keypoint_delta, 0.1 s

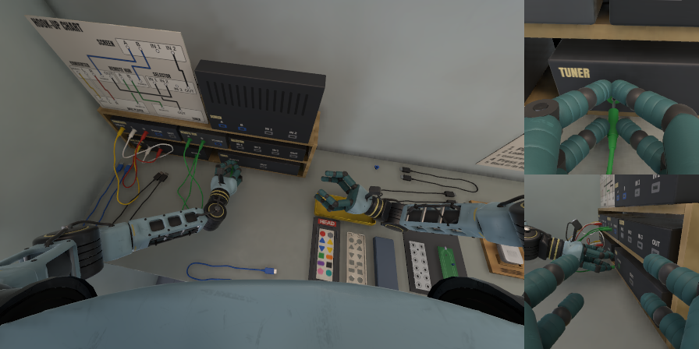R 185 575 287, -91 -9 41, 41 0 91, 50, tips 19 -33 131, 19 33 131, -19 33 131, -19 -33 131. L -112 662 407, 14 31 94, 99 0 -15, 0, tips 19 6 130, 19 -7 130, -19 -9 131, -19 12 131. Base. Head 0 60. Camera 1519, 0 87 49, 100 0 0

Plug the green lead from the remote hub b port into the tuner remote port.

R500500500498500496502500504t500501500i500500500m500501500r500500500 L500499503t500496498i500506497m500508496r500492497 B500500500
